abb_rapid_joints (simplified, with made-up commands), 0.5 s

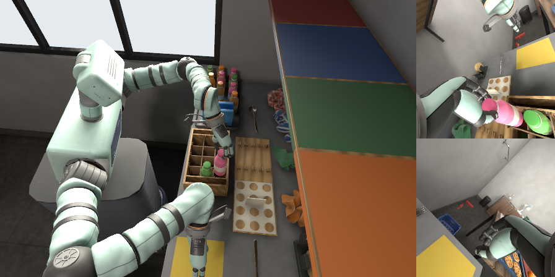R joints 151 94 -137 120 -150 137 -91, 441 -444 941, -2 -13 -99, -14 -98 13, 11, tips 13 27 105, 18 51 105, 3 52 105. L joints 112 33 -61 91 105 -85 56, 530 -105 991, 0 0 -100, -60 80 0, 21, tips 13 -21 104, 18 -55 105, 3 -55 105. Torso joints 127. Base. Camera 449 -569 1645, 5 63 -77, 100 -6 1
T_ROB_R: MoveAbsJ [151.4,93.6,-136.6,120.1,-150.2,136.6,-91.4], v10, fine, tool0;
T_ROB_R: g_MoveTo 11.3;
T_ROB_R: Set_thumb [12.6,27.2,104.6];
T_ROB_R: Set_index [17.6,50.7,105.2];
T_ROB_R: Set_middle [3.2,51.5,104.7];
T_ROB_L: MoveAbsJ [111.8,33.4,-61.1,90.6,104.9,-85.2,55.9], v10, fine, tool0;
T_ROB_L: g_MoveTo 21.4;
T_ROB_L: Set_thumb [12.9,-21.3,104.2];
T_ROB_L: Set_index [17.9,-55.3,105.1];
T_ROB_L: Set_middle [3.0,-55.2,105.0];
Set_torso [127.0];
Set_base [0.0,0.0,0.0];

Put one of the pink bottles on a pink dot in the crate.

T_ROB_R: g_MoveTo 10.6;
T_ROB_R: Set_thumb [12.4,27.3,104.6];
T_ROB_R: Set_index [17.3,51.1,104.6];
T_ROB_L: MoveAbsJ [110.4,32.9,-61.7,90.9,103.4,-84.4,55.1], v40, fine, tool0;
T_ROB_L: g_MoveTo 6.6;
T_ROB_L: Set_thumb [14.1,-39.0,99.1];
T_ROB_L: Set_index [16.9,-43.7,101.3];
T_ROB_L: Set_middle [3.5,-49.4,103.0];
